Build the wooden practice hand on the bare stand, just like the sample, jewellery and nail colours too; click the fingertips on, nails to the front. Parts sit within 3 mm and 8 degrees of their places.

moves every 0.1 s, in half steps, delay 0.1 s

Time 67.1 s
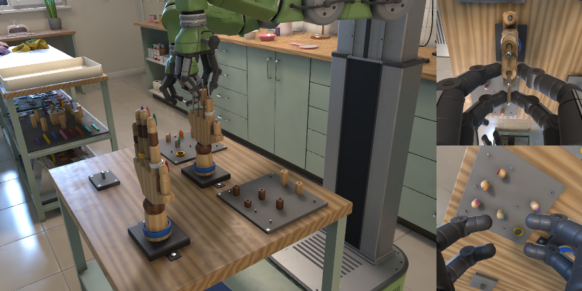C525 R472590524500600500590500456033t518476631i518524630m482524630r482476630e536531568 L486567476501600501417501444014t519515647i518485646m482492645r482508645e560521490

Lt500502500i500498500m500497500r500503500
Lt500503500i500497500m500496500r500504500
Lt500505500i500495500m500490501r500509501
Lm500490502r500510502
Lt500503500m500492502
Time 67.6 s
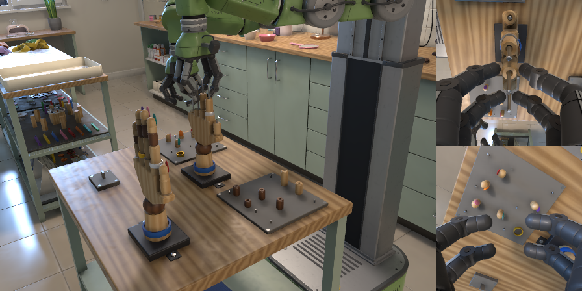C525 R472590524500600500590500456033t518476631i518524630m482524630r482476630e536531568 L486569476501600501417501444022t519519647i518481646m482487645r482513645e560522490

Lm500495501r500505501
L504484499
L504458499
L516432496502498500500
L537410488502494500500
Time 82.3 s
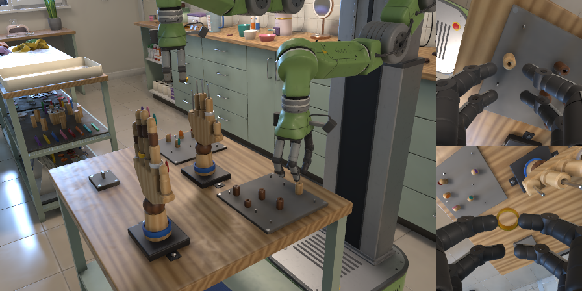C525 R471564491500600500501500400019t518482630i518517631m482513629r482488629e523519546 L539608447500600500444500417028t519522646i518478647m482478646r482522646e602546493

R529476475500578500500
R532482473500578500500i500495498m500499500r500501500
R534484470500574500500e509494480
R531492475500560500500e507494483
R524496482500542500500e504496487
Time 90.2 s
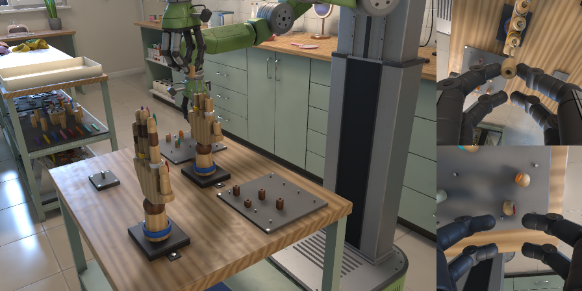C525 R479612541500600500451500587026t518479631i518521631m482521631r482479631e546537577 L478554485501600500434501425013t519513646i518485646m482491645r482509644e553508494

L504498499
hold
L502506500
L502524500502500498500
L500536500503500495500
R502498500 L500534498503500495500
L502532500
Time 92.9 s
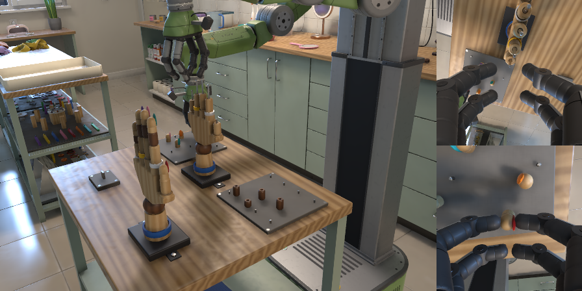C525 R479614539500600500456500590012t518485631i518513630m482510629r482491629e546538576 L481555483503600502434504425027t519521646i518478647m482478646r482521646e554508492

R527398413500550500500 L594500425500500500500t500501501i500498501m500498501r500502501
R526400409500552500500e478482461 L592536425e541516488
R526402409500552498500 L586562430498500500500r500502501
R522402410500552498500 L581574435
R523402411500552498500 L580576439
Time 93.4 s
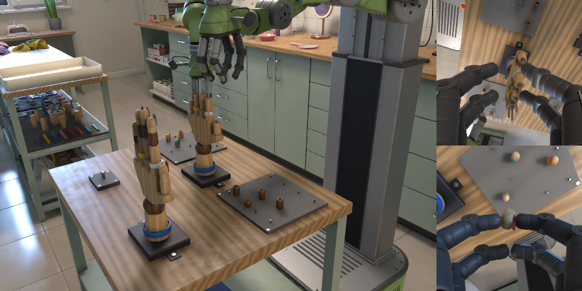C525 R486587515499600500501500600012t519486631i518513631m482509629r482492629e543532568 L503557464502600502434502425025t519521647i518480647m482479646r482521647e573513487

R523402411500552498500 L578576439498500500500
R523402411500552500500 L580578439
R522404410500550500500 L580578439498502500500
R522408406498550500500 L578576439
R523430397498554500500e480440420 L567566447498500500500
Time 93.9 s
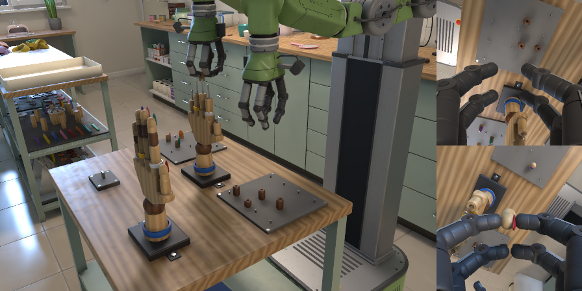C525 R492560490499600501549500587012t519486631i518513631m482509629r482492629e536518550 L525578446500600501434501425025t519521647i518479647m482479646r482521647e589529486

R525466385498560500500 L549548462
R523512389498558500500 L529528477
R518558408498546500500 L513512492498500500500
R513580439496528501500
R506576475496512501500
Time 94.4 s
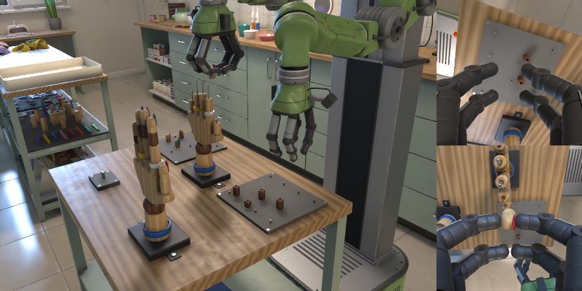C525 R498557461500600502585499552012t519486631i518513631m482509629r482492629e531512527 L536590436500600500434500425026t519521647i518479647m482479646r482521647e595536486

R500552498
R499524506i501495498
hold
Ri501495498
R500498502498500500500i501495498
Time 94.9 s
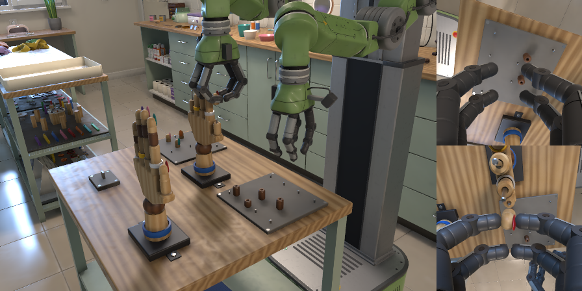C525 R498569457500600501588500548012t519485631i518513631m482509629r482492629e532519526 L536590437500600500434500425026t519521647i518479647m482479646r482521647e595536486

Rt499503498i501495498
Ri502496498
Ri502496498
Ri502496498
R499500506i502495498 L499498506
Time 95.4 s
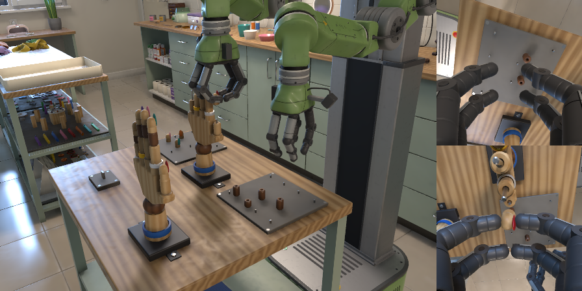C525 R498568457500600500588500548012t518485631i518513631m482509629r482492629e532520526 L536590436500600500434500425026t519521647i518479647m482479646r482521647e595536486

R499500508i502495498 L497498507
Ri502495498
Ri502496498
R500498502i502496498
Ri502495498m500499500
Rt500507496i502489495m500494497r500506497
Rt500512492i501483490m500488492r500512492
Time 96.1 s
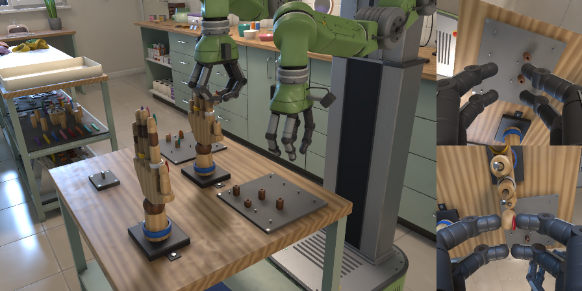C525 R498569458500600500588500548012t518485631i518513631m482509629r482492629e532520526 L536590437500600500434500425026t519521647i518479647m482479646r482521647e595536486

Rt500514491i501480487m500486490r500514490
Ri501480487
Rt501515491i501478486m500486491r500514491
Ri501478486
Ri501478486
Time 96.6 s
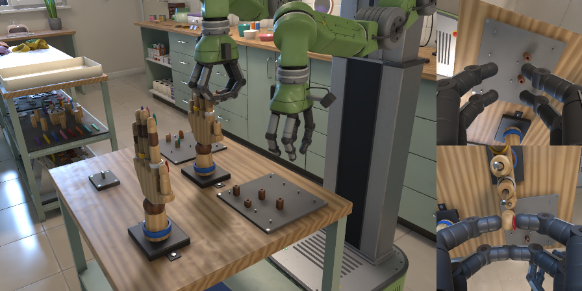C525 R498569458500600500588500548011t518486631i518513631m482506627r482495627e532520526 L536590437500600500434500425026t519521647i518479647m482479646r482521647e595536486

hold
Ri501478486
Ri501478486
Ri501478486 Le498510498
R503510504498498502500i501478486
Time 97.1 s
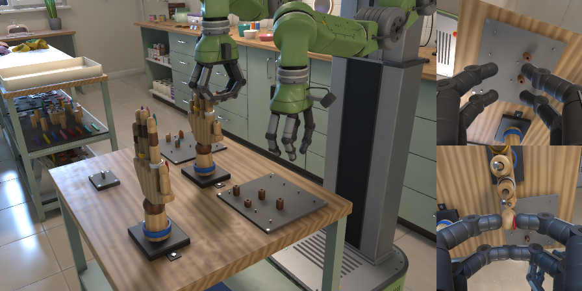C525 R498569458500600500588500548011t519487631i518513631m482506627r482495627e532520526 L536590437500600500434500425026t519521647i518479647m482479646r482521647e595536486

R503528504499496504500i501478486
R505536503497496505500i501478486
R505538503497496505500i502478485
R503530504499498504500i502478485
R500518502i502477485
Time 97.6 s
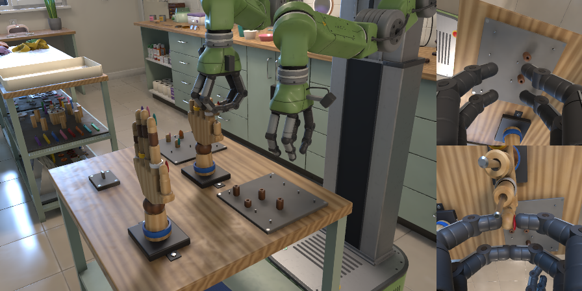C525 R499576458497600498586504550010t519487631i518513631m482506627r482495627e533526528 L536590437500600500434500425026t519521647i518479647m482479646r482521647e595537486

R502510502i502477485
Ri502477485
R502504500503500504500i502477485
R503508495509500507500i502477485
R504512497509500505500i502477485
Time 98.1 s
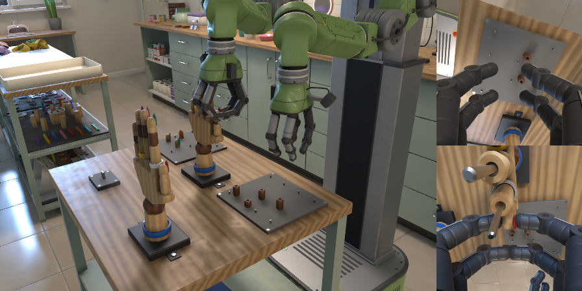C525 R499579457494600499586505550011t519487631i518513631m482506627r482495627e534527528 L536590437500600500434500425026t519521647i518479647m482479646r482521647e595537486

R502514502i502477485
R501518506i502477485
R501522506t500514491i502477485
R501524508i502477486
R501528508i502478487
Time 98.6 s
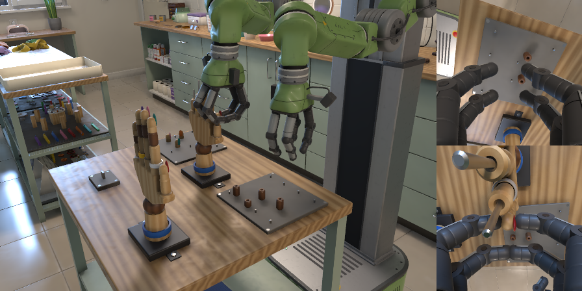C525 R499581457491600503586506550011t519486630i518513630m482506627r482495627e534526525 L536590437500600500434500425026t519521647i518479647m482479646r482521647e595537486

R501528508i502478487
hold
hold
R501510506
R501500506
R499496506495500497500
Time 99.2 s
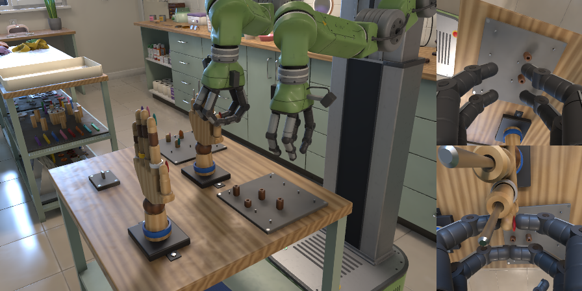C525 R499582457491600503586506551011t519486630i518513630m482506627r482495627e535526525 L536590437500600500434500425026t519521647i518479647m482479646r482521647e595537486

R498492510491500495500t500511494i500483490m500490494r500511494
R496490513489500494500t500504498i500493497m500496498r500504498
R496490513491500493500t500499500i500500499m500501500r500499500
R497494509493498495500t500498500i500501500
R499498504t500498500i500502500m500502500r500498500
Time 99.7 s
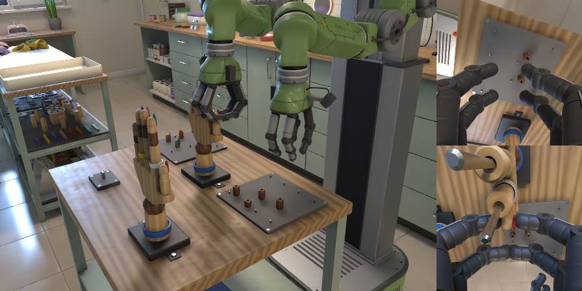C525 R498580458496600497586505550012t519486631i518513631m482506627r482494628e534529529 L536590437500600500434500425026t519521647i518479647m482479646r482521647e595537486

R500500502500500500500t500497500i500502500m500502500r500498500
Rt500495499i500506499m500507500r500493500
Rt500495500i500507500m500511502r500489502
Ri500505500m500510502r500489502
Rm500507502r500492502
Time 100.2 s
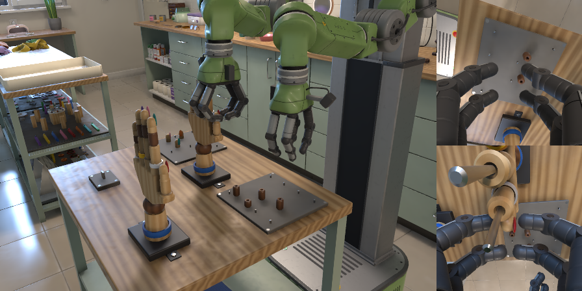C525 R498580458497600496586505551023t519480630i518518630m482513628r482487628e534529530 L536590437500600500434500425026t519521647i518479647m482479646r482521647e595537486

Rm500504502
R500494502
R500486502
R500472502
R501456504
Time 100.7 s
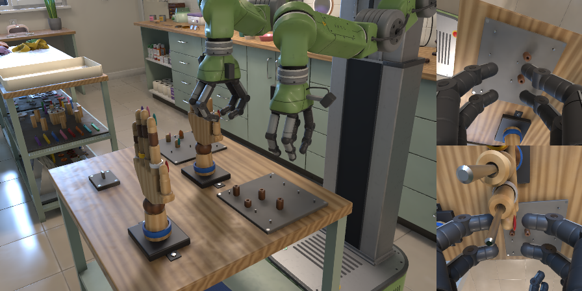C525 R498579458496600496586505551026t519478631i518521631m482520631r482480630e534528530 L536590437500600500434500425026t519521647i518479647m482479646r482521647e595537486

R499434508
R495410517
R484412541
R471442575502500498500
R463472601 L489504508
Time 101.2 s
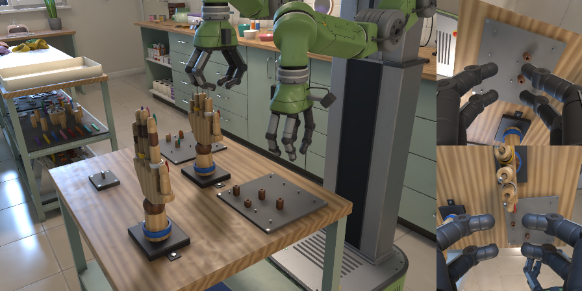C525 R496560462496600495586506551026t519478631i518521631m482520631r482480630e532520531 L536590437500600500434500425026t519521647i518479647m482479646r482521647e595537486

R458494610504500497500 L466514515
R457512612 L437528526
R456528608504500497500 L410540532
R459542603504500497500 L396548536
R460556597504500497500e507520556 L395552539
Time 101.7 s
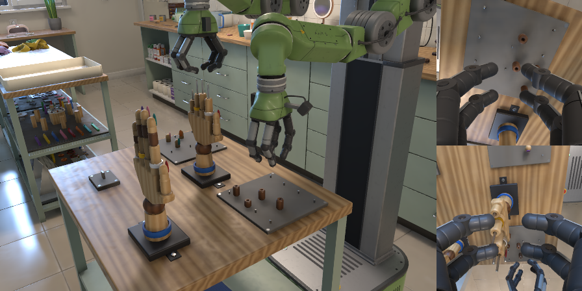C525 R485559490498600496586504551026t519478631i518521631m482520631r482480630e532523549 L523596442501600500434501425026t519521647i518479647m482479646r482521647e587538484

R464564593e508518553 L412550534
R467568590504500499500 L441544523
R471572585504500499500 L472532514
R474576579504500499500 L491512505
R481572560
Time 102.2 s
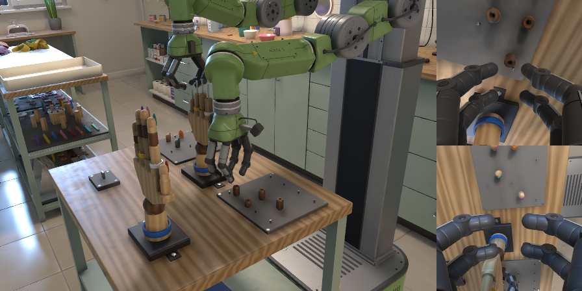C525 R475577515500600498586501551026t519478631i518521631m482520631r482480630e534531564 L503609449501600500434501425026t519521647i518479647m482479646r482521647e572539482

R489558534
R494538515
R499516504500500500500
hold
hold
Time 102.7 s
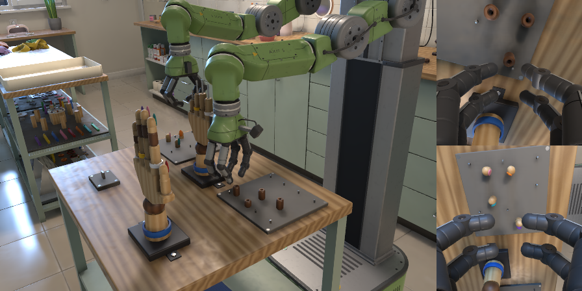C525 R472591524500600500586500551026t519478631i518521631m482520631r482480630e535537567 L502610449500600500434500425026t519521647i518479647m482479646r482521647e572539482

hold
hold
R504498499
R504498497 L502500500
hold
hold
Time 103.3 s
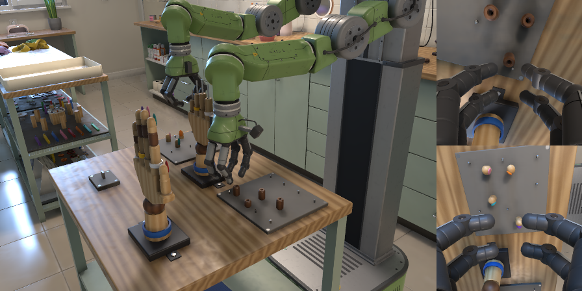C525 R472590524500600500586500551026t519478631i518521631m482520631r482480630e535537567 L502610449500600500434500425026t519521647i518479647m482479646r482521647e572539482

hold
L504518501
L504536501t500497500i500503500m500502500r500497500
L502536500t500495500i500505500m500508500r500494500
R502500500 L502528500500500500500t500495500i500506500m500505500
L502514500t500495500i500506500m500505500r500494500
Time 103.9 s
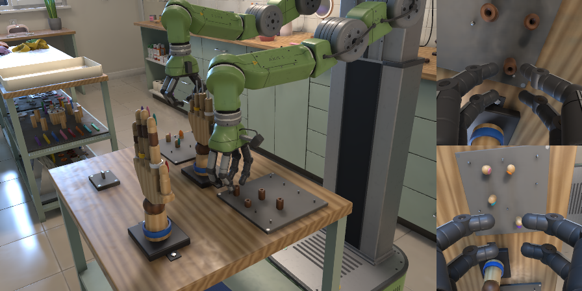C525 R472590524500600500586500551026t519478631i518521631m482520631r482480630e535537567 L503616449500600500434500425021t519518647i518481647m482481647r482519647e572541481

L502504502t500495500i500506500m500505500r500494500
Lt500497499i500505498m500505499r500495498
Li500505497m500504498r500496498
Lt500495498i500507497m500505498r500495498
L502494500
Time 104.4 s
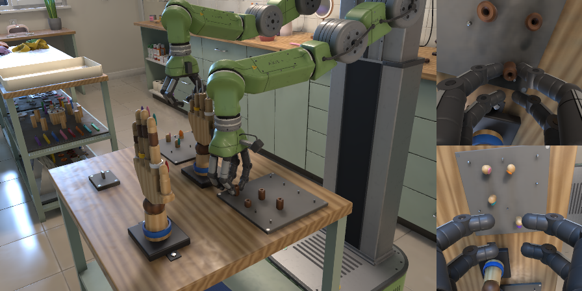C525 R472591524500600500586500551026t519478631i518521631m482520631r482480630e535537567 L503618449500600500434500425012t519514647i518486647m482489646r482511645e571541481

L502476500i500506499
L502452502
L500418502
L500390502i500502499m500501500
L502382500t500502501i500497501m500497502r500504502
